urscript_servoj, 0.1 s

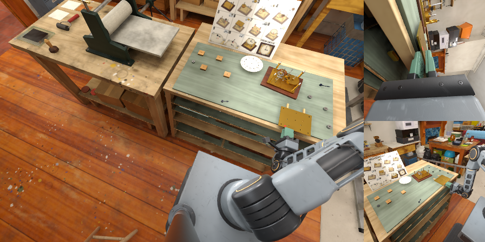R joints 38 70 122 140 99 -96, 462 -166 22, 100 1 0, 0 -2 100, 9. Torso joints 522. Base. Camera -3 191 729, 40 17 -90, 39 -92 0
servoj([0.6679, 1.2248, 2.1231, 2.4509, 1.7285, -1.6821])
rq_move(230)
set_torso([0.522])
set_base([0.000, 0.000, 0.0000])

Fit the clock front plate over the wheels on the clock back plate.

servoj([0.6454, 1.2277, 2.0939, 2.4766, 1.7101, -1.6628])
rq_move(229)
